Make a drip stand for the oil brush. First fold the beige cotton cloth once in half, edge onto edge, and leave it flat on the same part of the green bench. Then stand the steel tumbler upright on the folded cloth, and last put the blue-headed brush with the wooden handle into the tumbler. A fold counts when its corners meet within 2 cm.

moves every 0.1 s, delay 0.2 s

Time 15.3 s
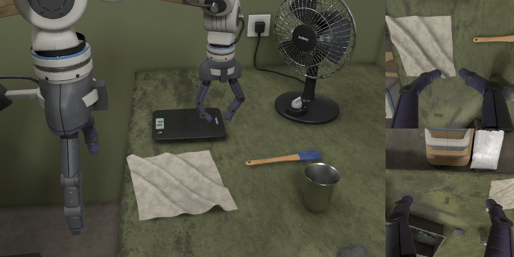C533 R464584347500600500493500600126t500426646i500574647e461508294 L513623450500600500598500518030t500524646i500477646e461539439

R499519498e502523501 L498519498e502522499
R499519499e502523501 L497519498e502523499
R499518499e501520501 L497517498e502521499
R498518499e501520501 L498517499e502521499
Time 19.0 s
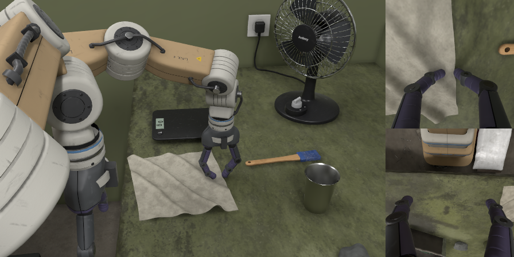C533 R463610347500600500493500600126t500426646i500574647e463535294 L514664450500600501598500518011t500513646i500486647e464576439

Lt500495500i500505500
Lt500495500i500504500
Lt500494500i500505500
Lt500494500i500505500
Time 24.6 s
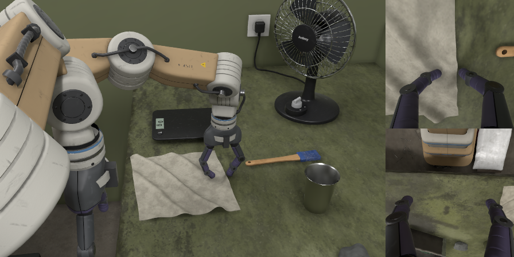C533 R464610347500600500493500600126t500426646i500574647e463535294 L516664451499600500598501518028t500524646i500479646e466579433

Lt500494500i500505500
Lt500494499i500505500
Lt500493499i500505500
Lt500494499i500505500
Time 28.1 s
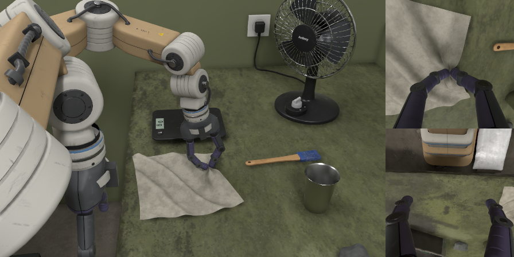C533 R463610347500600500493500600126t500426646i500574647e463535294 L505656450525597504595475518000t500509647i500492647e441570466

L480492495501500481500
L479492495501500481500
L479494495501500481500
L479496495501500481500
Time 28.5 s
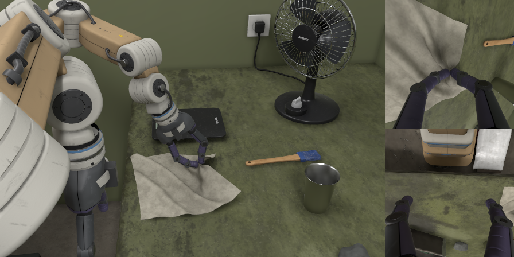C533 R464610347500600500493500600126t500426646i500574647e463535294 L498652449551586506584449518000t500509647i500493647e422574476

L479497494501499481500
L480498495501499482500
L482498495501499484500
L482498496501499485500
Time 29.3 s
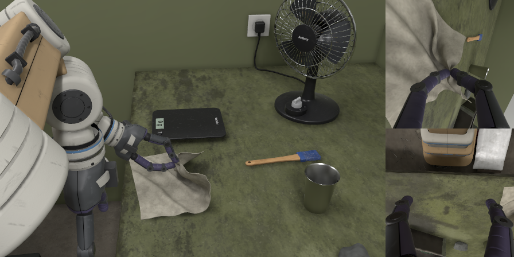C533 R463610347500600500493500600126t500426646i500574647e463535294 L482651446583556510554417518000t500509647i500493647e399581480

L470505495500500501500e493508499
L475506494499501506500
L485504495499502505500
hold
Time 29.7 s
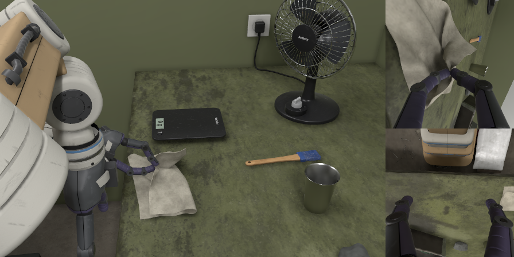C533 R463610347500600500493500600126t500426646i500574647e463535294 L470654445582557510554418519000t500509647i500493647e397584480

hold
L499499498500500500500
hold
hold
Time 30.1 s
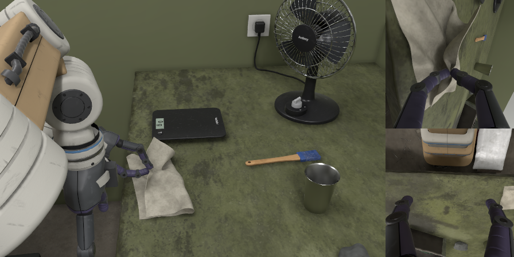C533 R464610347500600500493500600126t500426646i500574647e463535294 L468654444581558509556419519000t500509647i500493647e396583480

hold
hold
hold
hold
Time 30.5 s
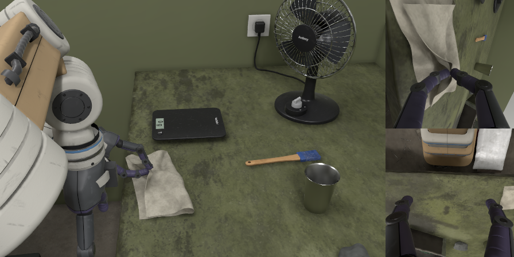C533 R463610347500600500493500600126t500426646i500574647e463535294 L468655444581558509556419519000t500509647i500493647e396583480

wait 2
L496500499497501505500
L493503499495502511500
L490505501494502514500
L489506502495502515500
L490506502496502516500
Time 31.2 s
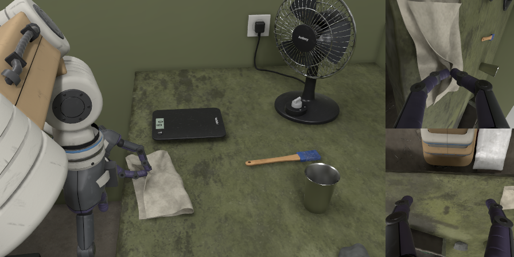C533 R463610347500600500493500600126t500426646i500574647e463535294 L466656444573568504566428522000t500509647i500493647e389575480

L492506502497502516500
L495505502498502516500
L497505501499502515500
L497505501500502514500
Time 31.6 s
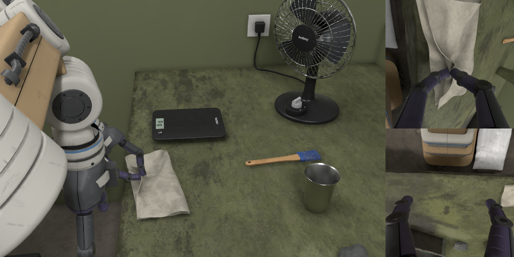C533 R463610347500600500493500600126t500426646i500574647e463535294 L463660445557582498580445523000t500509647i500493647e388571480

L497504500500502513500
L498501500500501508500
hold
hold
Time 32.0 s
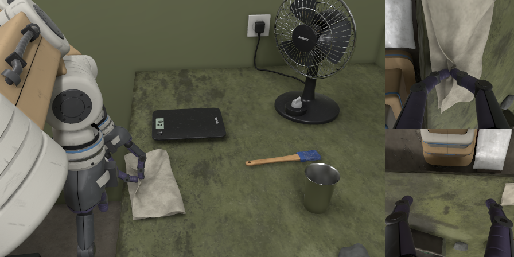C533 R464610347500600500493500600126t500426646i500574647e463535294 L462662445543590497589459521000t500509647i500493647e394574481

hold
L499499499
L499499500500500501500
L499500502500500503500
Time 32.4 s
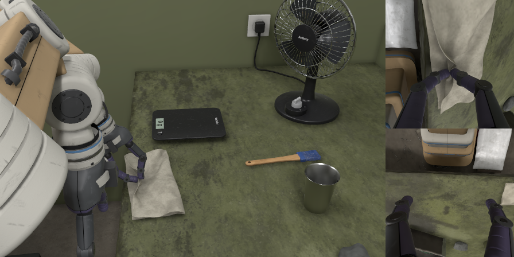C533 R463610347500600500493500600126t500426646i500574647e463535294 L462662445542591497589459521000t500509647i500493647e395574481

L500500502500500504500t500494497i500508496
Lt500501499i500500498
Lt500508499i500492499
Lt500511500i500489500
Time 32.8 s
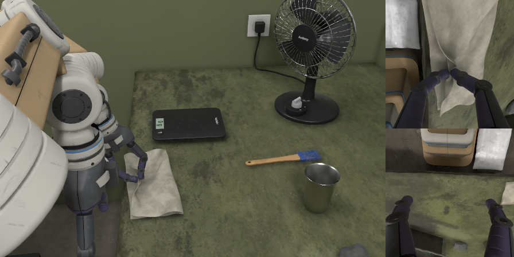C533 R464610347500600500493500600126t500426646i500574647e463535294 L462662446538592496590463522000t500509646i500492647e397575481

Li500489500
hold
Li500497500
hold
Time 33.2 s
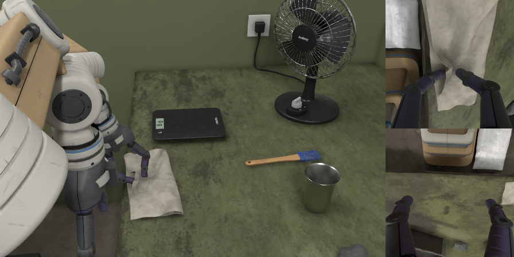C533 R463610347500600500493500600126t500426646i500574647e463535294 L462662446539592496590463522021t500520646i500482646e397575481

L498494499t500502500i500498501
L496486499
L498477499t500512500i500488500
L504470500t500522500i500477500
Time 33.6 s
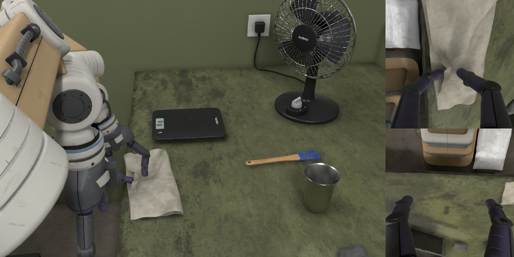C533 R464610347500600500493500600126t500426646i500574647e463535294 L462660446539592497590463522024t500521646i500480647e396574481

L508469501t500532500i500467500
L510472501t500531500i500466500
L508480500t500521499
L504490500500500500500t500511499
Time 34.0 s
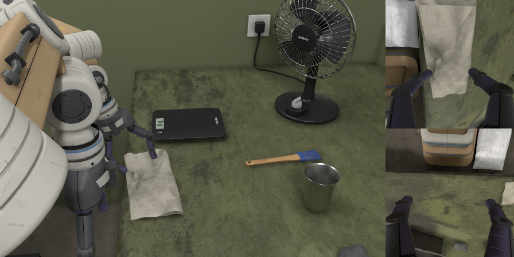C533 R464610347500600500493500600126t500426646i500574647e463535294 L464648447539592496590463521087t500553647i500449648e396573481

Li500496499
hold
hold
L499498499
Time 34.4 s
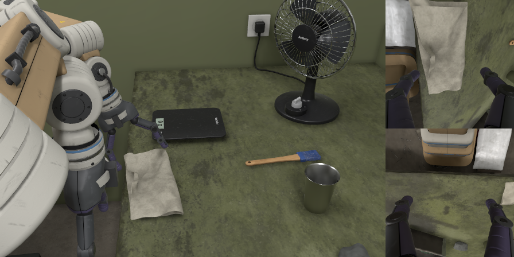C533 R463610347500600500493500600126t500426646i500574647e463535294 L466646447539592496590463522109t500563646i500437647e397573481

L500499498500501500500t500492500i500506500
L503501496501506503500t500487500i500512500
L506503494503512506500i500512500
L508505493505516508500t500493500i500512500
L509506492505518509500t500496500i500512500
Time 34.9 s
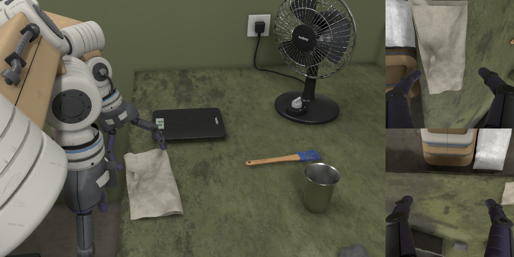C533 R463610347500600500493500600126t500426646i500574647e463535294 L466647446536593495592465516092t500554646i500445647e401574480

L509506492505518510500t500497500i500512500e537508494
L509506492505517510500t500495500i500511500e538502492
L509506492505517509500t500492500i500505500e537496490
L509506491505518509500t500491500i500504500e537492488
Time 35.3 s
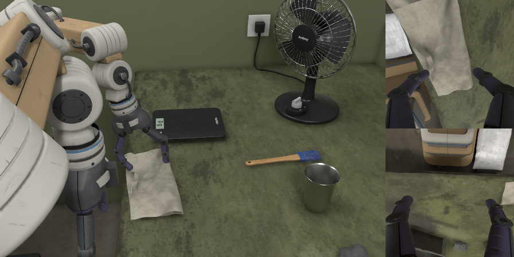C533 R464610347500600500493500600126t500426646i500574647e463535294 L470650443521598494597478489073t500549646i500459647e416578478

L509506492505518509500t500492500e539490485
L509506492505518509500t500501500i500506500e538491483
L509508492505516509500t500498500i500510499e533493482
L507511493504514507500t500498500i500502500e531495482
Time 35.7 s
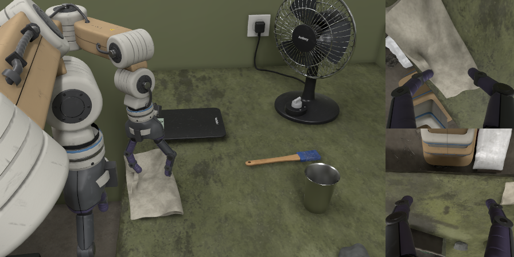C533 R464610347500600500493500600126t500426646i500574647e463535294 L474654440506600497593493463058t500539646i500464647e431574472

L504513495503510505500t500492499i500505499e522497486
L501514497t500497500i500495500e512498492
L499515499e506500496
L499513500t500504500i500492500e505499497
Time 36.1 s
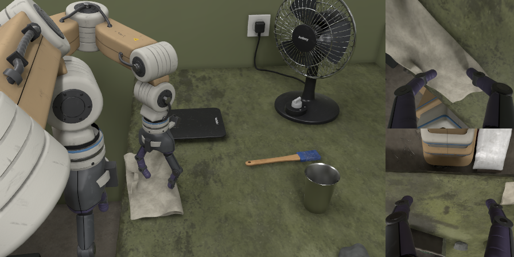C533 R464610347500600500493500600126t500426646i500574647e463535294 L476659438496600502585504447049t500535646i500470646e440572467

L498507500e501498499
L497501500t500505500i500494500e500497500
L496499501t500506501
L496499501t500508501i500495501
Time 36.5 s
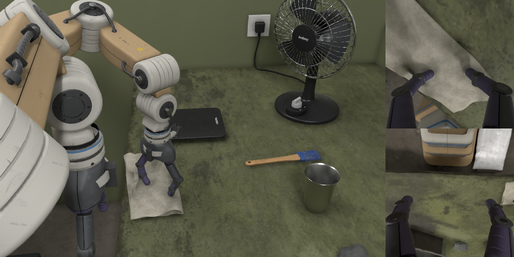C533 R463610347500600500493500600126t500426646i500574647e463535294 L476664438497600502585504447058t500537645i500463646e441571466

L496499501t500508500i500496500
L496500501500500500500t500509500i500495500
L496500500t500509500i500495500
L496499500t500510500i500494500
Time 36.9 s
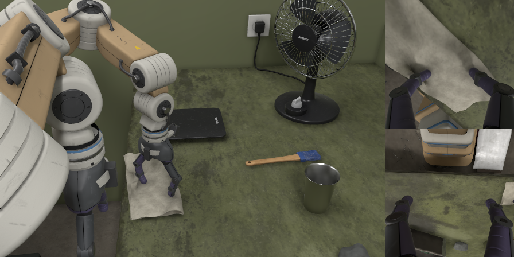C533 R463610347500600500493500600126t500426646i500574647e463535294 L475664439497600502585503447070t500545646i500458647e440571467

L496499501500500500500i500495500
L496499501t500508499i500494500
L496499501t500506499
L496499501t500506499i500494500
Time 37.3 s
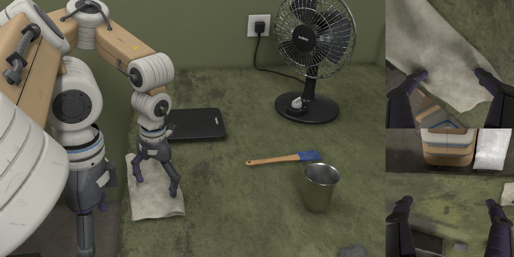C533 R464610347500600500493500600126t500426646i500574647e463535294 L474664440498600501585502447086t500554646i500452647e438571468

L496498501
L496498501t500504500i500494500
L497498501t500504500i500494500
L496499501t500501501i500494500
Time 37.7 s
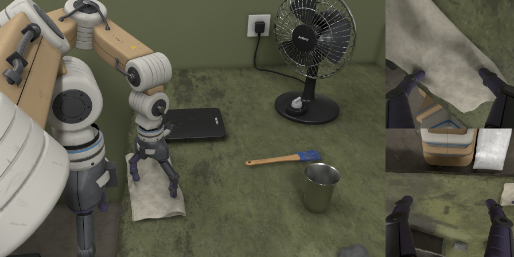C533 R464610347500600500493500600126t500426646i500574647e463535294 L473664441498600502585503447097t500560645i500447647e437571469

L496499501t500500501i500494500
L496499501t500501501i500492499
L496499501t500502500i500492499
L496499501t500504500i500490499
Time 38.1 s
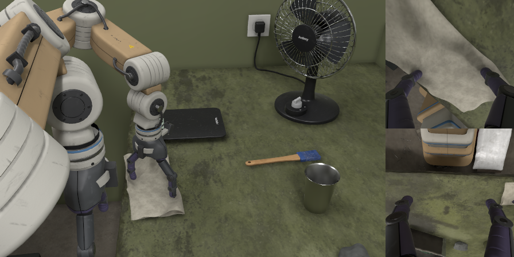C533 R463610347500600500493500600126t500426646i500574647e463535294 L471664441498600502585503447106t500563646i500440647e436571470

L496499501500500500500t500504500i500491499
L496498501t500506500i500490499
L496498501t500506499i500490498
L497499501t500508499i500490498
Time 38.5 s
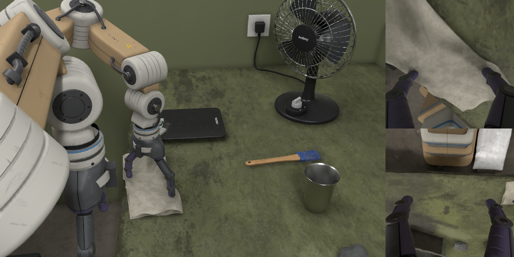C533 R464610347500600500493500600126t500426646i500574647e463535294 L470664442498600501585502447116t500567646i500433647e434571471

L497499500i500493498
L497498500t500501500i500499500
L497498500t500498501i500504501
L499497500t500495501i500508502
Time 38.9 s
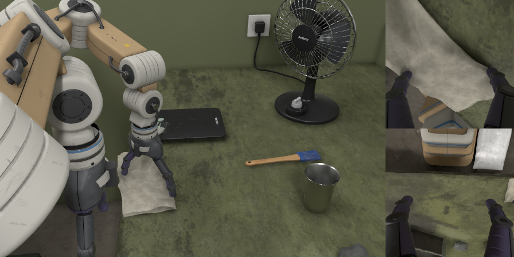C533 R464610347500600500493500600126t500426646i500574647e463535294 L469664443498600501585502447126t500575645i500422645e433571471

L501488500t500494502i500508503
L504477501t500492502i500510504e500488500
L505470502t500493502i500508503e500479499
L505469501t500502500i500501500e501476497
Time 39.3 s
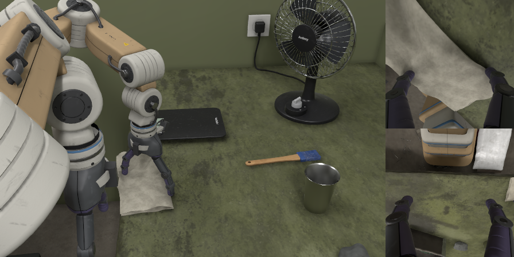C533 R464610347500600500493500600126t500426646i500574647e463535294 L469661443498600501585502447123t500569647i500430647e432569471

L503479500t500500501i500504500e501485498
Lt500499500i500504500e502494498
Lt500501499i500497499
Lt500503498i500494498
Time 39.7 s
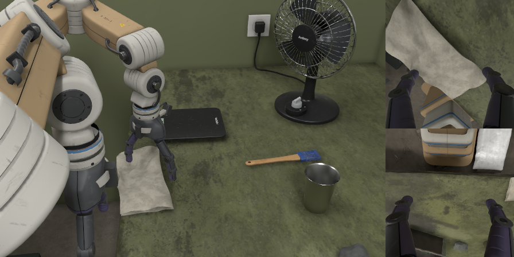C533 R463610347500600500493500600126t500426646i500574647e463535294 L471652444498600501585502447114t500567648i500436649e432562471

L499499500500502499500
L499501501501510498500i500497498
L499504503502519497500
L500507505503527496500
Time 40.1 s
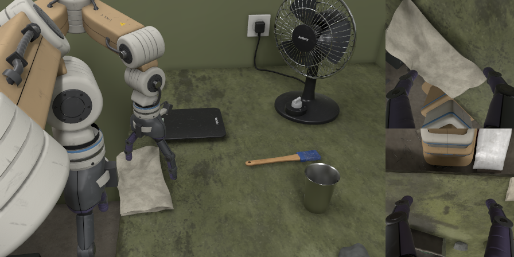C533 R464610347500600500493500600126t500426646i500574647e463535294 L471652444499600501583502445120t500569646i500432647e432563471

L500508507503533494500
L499508507502534494500
L499509507502533494500
L499511505502526495500
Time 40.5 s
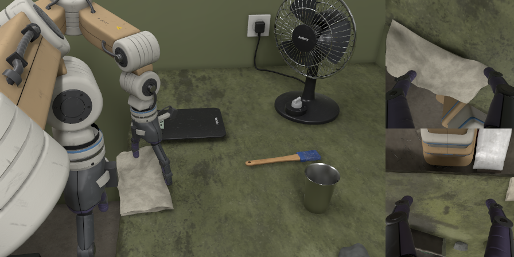C533 R464610347500600500493500600126t500426646i500574647e463535294 L472655447507600504554500416121t500569646i500431646e427565474

L499513503502518497500
L499515501501509498500
L500515500
L499509500
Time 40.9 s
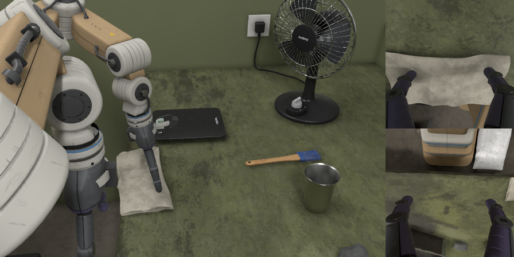C533 R463610347500600500493500600126t500426646i500574647e463535294 L472661449513599503523500403121t500569646i500431646e424569475

L500501499500500500500
L506499498
L513499498
L516499497
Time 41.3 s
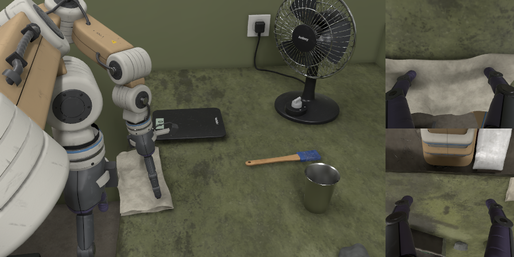C533 R463610347500600500493500600126t500426646i500574647e463535294 L472665449514599503522500402122t500569646i500431646e426570475

L516499497t500499500i500501501
L516499497
L516499497i500502501
L516499497
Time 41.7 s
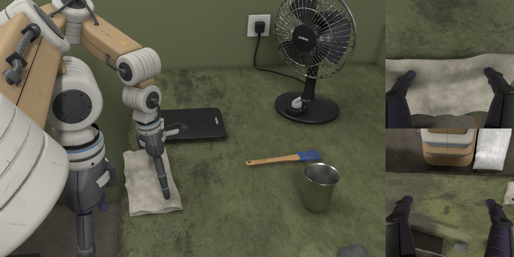C533 R464610347500600500493500600126t500426646i500574647e463535294 L479665449514599503522500402122t500569646i500430646e431569472

L515499497i500503501
L509499498i500503501
L503497499t500495500i500507500
L499488500i500506500
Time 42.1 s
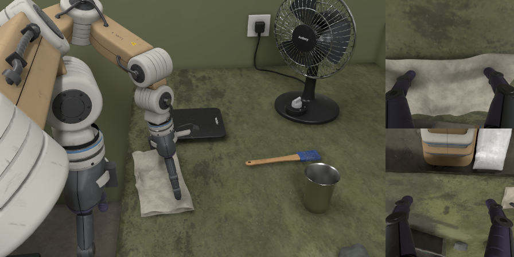C533 R464610347500600500493500600126t500426646i500574647e463535294 L486665448514599503522500402122t500569646i500430646e436569469

L500478502500502500500i500505500
L503468509500505500500t500496501i500507501
L506463515500508500500t500491502i500515503
L506466516500509500500t500501500i500499500
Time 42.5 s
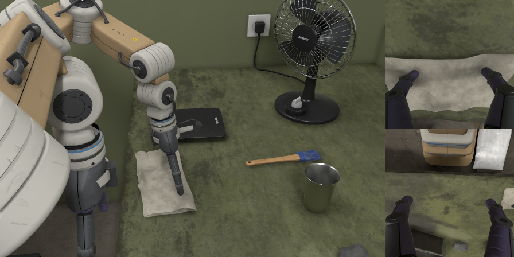C533 R463610347500600500493500600126t500426646i500574647e463535294 L487659449514599502520500402111t500564646i500437647e434566471

L505472514500508500500t500503499i500495499
L502483508
hold
hold
